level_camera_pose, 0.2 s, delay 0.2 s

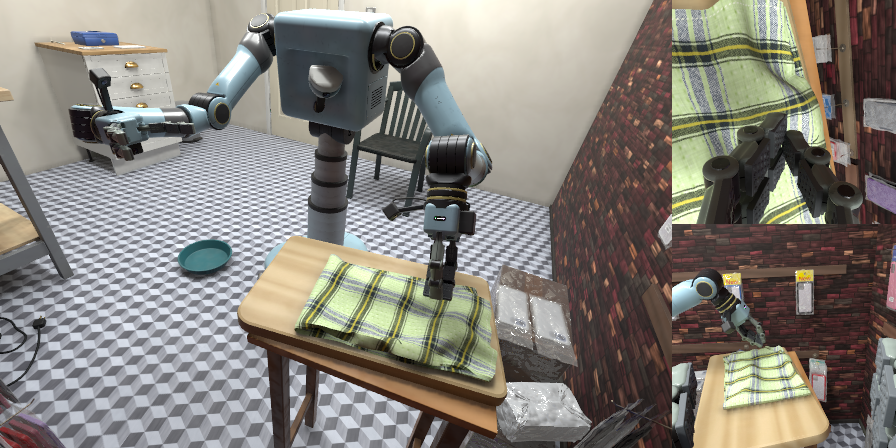R -291 194 554, 87 -9 -49, -49 1 -87, 104. L 190 365 376, -6 81 -58, -52 -52 -68, 0. Camera 1174, 4 54 84, 100 -7 0
R427548388587491451451501413104 L548591344494581442448448432000

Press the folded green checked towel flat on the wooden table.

L532592362492582443445449434000
